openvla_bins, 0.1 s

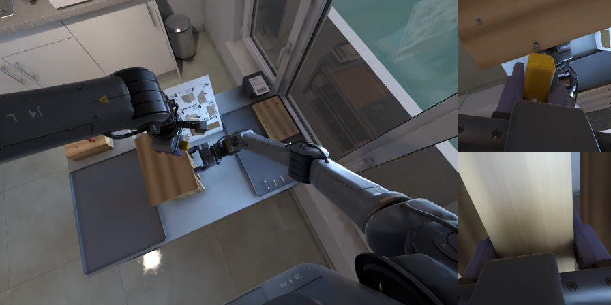R -182 48 795, -92 36 -13, -39 -87 30, 74. L -152 -15 586, 0 33 94, 16 -93 33, 26. Base. Camera 963, 0 -33 -94

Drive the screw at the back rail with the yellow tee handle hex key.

128 128 128 128 128 128 175 128 127 128 128 115 89 0 128 128 128
